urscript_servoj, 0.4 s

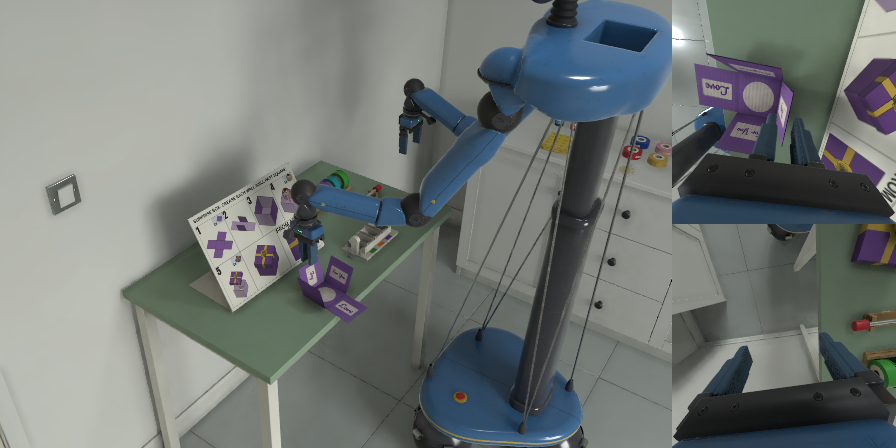R joints 7 24 85 0 -110 -7, 572 -276 142, 0 0 -100, 0 100 0, 94. L joints 28 25 78 -3 -106 -128, 508 457 106, -8 2 -100, 98 -16 -8, 22. Torso joints 744. Base. Camera -446 1758 1356, 45 -68 -57, -83 -56 1
servoj([0.1225, 0.4265, 1.4911, -0.0001, -1.9180, -0.1224]) # right
rq_move(0) # right
servoj([0.4909, 0.4335, 1.3632, -0.0541, -1.8550, -2.2348]) # left
rq_move(194) # left
set_torso([0.744])
set_base([0.000, 0.000, 0.0000])

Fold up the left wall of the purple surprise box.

servoj([0.1226, 0.4273, 1.4891, 0.0000, -1.9170, -0.1226]) # right
servoj([0.5048, 0.4150, 1.3891, -0.0216, -1.8336, -2.2406]) # left
rq_move(254) # left
